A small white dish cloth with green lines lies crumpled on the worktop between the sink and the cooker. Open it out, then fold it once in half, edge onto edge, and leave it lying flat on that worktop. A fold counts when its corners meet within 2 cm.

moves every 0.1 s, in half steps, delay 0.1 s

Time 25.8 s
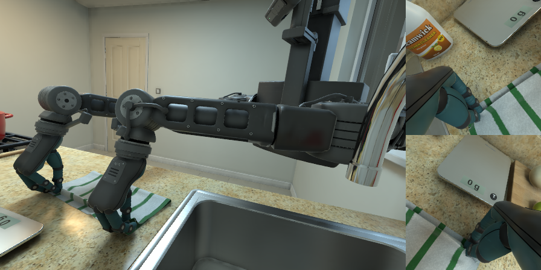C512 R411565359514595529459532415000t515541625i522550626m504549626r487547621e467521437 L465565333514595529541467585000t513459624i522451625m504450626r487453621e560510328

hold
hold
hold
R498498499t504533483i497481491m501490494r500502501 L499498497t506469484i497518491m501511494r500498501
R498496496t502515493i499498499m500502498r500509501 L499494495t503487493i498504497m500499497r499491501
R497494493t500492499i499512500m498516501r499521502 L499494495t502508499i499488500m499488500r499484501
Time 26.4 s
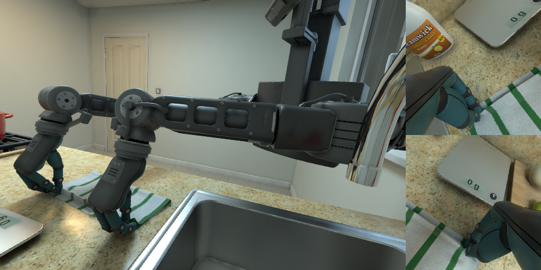C512 R411565359514595529459532415000t516541625i522550626m507550627r487548622e467521437 L465564332514595529541467585000t513458624i522450625m505450627r487452622e560510328

R497494493t499484500i499517500m498516499r500515500 L498494496t502517501i499482500m499486499r500482500
R498496496t500480501i499515498m499516499r501508499 L498496496t502520502i499482500m500485499
R498496496t500488501i500510500m500507499r501505499 L498496496t500512501i500490500m500491499r501493499
R499496497t500497500i500503500 Lt500503500i500498500m500496500
R500496496 L498498499r500499500
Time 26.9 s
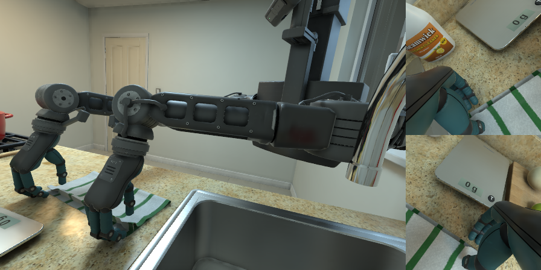C512 R411564358514595529459532415029t515525624i521568625m504569625r488565622e467520435 L465563331514595529541467585029t515475624i521430625m504432625r487432622e559509329

L498498499
R498494499 L500492500499500502500
R500468504491500504500 L502468504492500505500
R505440510484500507500 L505442510484500507500e510458487
R511426528480500509500 L511426525480500509500e514448485
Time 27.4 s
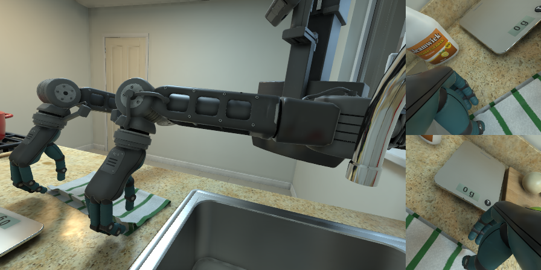C512 R411561357513596526458529414029t515525624i521568625m504569625r488569622e467520436 L465560331513595527542470586029t515475624i521431625m504431625r487431622e560508328

R517422538480500509500 L520424537480500509500
R523424551480500509500e486498597 L527424549480500509500
R529426557480500509500e492492603 L529424557480500509500
R530426562480500509500 L529426561481500508500
R529430557481500508500 L529432557481500508500
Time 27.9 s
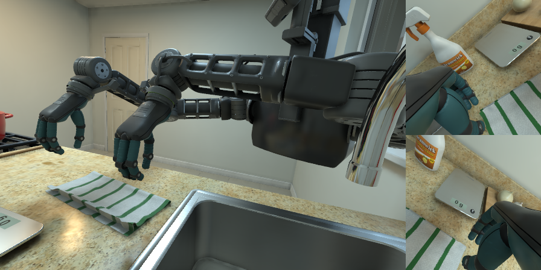C512 R416539369502600507456507410029t515525624i521568625m504569625r488569622e463519461 L470537343503600507544493590029t515475624i521432625m504431625r487431622e564494325

R519458535489500503500 L518458536
L505486510497500501500
hold
R498498499
hold
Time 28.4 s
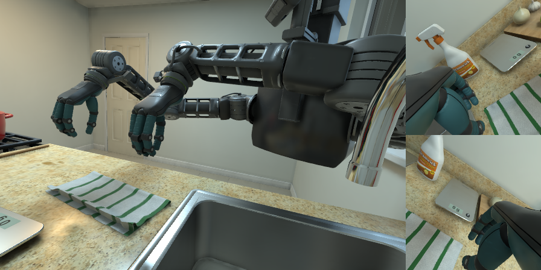C512 R420531375500600500456500410029t515525624i521568625m504569625r488569622e463518473 L473530349500600500544500590029t515475624i521432625m504431625r487431622e564489327

hold
L500502500
hold
L501502503
hold
L500500500
